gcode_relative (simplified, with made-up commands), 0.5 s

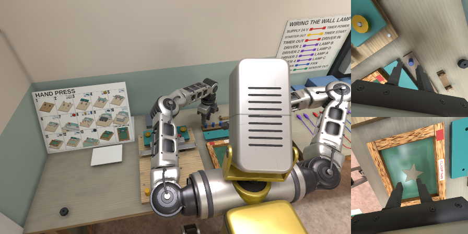R 301 -122 93, 0 0 -100, 100 0 0, 34. L 517 -31 70, 0 0 -100, 70 -71 0, 34. Base. Camera -216 229 814, 72 -10 -68, -17 -99 -3

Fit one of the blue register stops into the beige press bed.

T2 G91 G1 X3.8 Y-3.9 Z-31.4
